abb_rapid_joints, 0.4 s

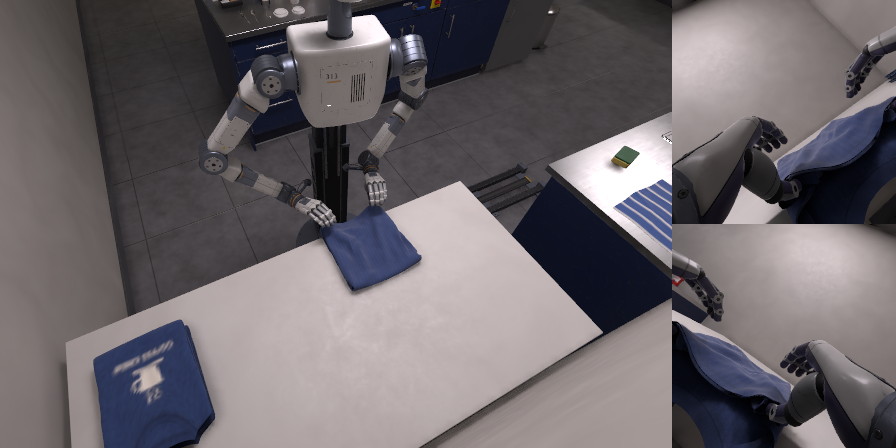R joints 4 47 -89 93 -115 -65 141, 282 -104 58, 69 46 -56, 46 31 83, 57, tips 15 11 125, 21 83 126, 4 83 125, -12 83 122, -28 86 110. L joints -33 25 -49 91 -131 -62 135, 240 87 58, 82 -14 -56, -55 10 -83, 58, tips 14 -11 124, 21 -83 125, 4 -84 125, -13 -84 122, -28 -87 110. Torso joints 861. Base. Camera 1082 -290 1183, -57 15 -81, 26 97 0
T_ROB_R: MoveAbsJ [4.1,46.5,-89.4,93.0,-114.7,-65.4,141.4], vmax, fine, tool0;
T_ROB_R: g_MoveTo 57.3;
T_ROB_R: Set_thumb [15.0,10.7,124.6];
T_ROB_R: Set_index [20.9,83.0,125.6];
T_ROB_R: Set_middle [3.6,82.9,125.4];
T_ROB_R: Set_ring [-12.5,83.4,121.6];
T_ROB_R: Set_little [-28.1,86.2,109.5];
T_ROB_L: MoveAbsJ [-32.8,24.8,-49.1,91.4,-131.2,-61.9,135.1], vmax, fine, tool0;
T_ROB_L: g_MoveTo 57.9;
T_ROB_L: Set_thumb [14.5,-10.5,124.1];
T_ROB_L: Set_index [20.9,-83.2,125.2];
T_ROB_L: Set_middle [4.0,-83.7,124.9];
T_ROB_L: Set_ring [-12.6,-84.0,121.7];
T_ROB_L: Set_little [-28.0,-86.6,109.6];
Set_torso [861.4];
Set_base [0.0,0.0,0.0];

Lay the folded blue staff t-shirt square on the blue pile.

T_ROB_R: MoveAbsJ [3.2,47.1,-89.7,93.6,-115.1,-66.2,141.0], vmax, fine, tool0;
T_ROB_R: g_MoveTo 70.9;
T_ROB_R: Set_thumb [14.9,3.2,124.7];
T_ROB_R: Set_index [20.9,90.7,125.6];
T_ROB_R: Set_middle [3.6,90.7,125.4];
T_ROB_R: Set_ring [-12.5,91.2,121.6];
T_ROB_R: Set_little [-27.5,92.5,108.4];
T_ROB_L: MoveAbsJ [-33.6,25.0,-49.6,91.6,-131.5,-62.8,134.9], vmax, fine, tool0;
T_ROB_L: g_MoveTo 70.9;
T_ROB_L: Set_thumb [14.7,-3.0,124.1];
T_ROB_L: Set_index [21.0,-90.8,125.2];
T_ROB_L: Set_middle [4.0,-90.1,124.9];
T_ROB_L: Set_ring [-12.6,-90.6,121.7];
T_ROB_L: Set_little [-28.0,-92.1,108.4];
Set_base [-0.1,-0.1,0.0];
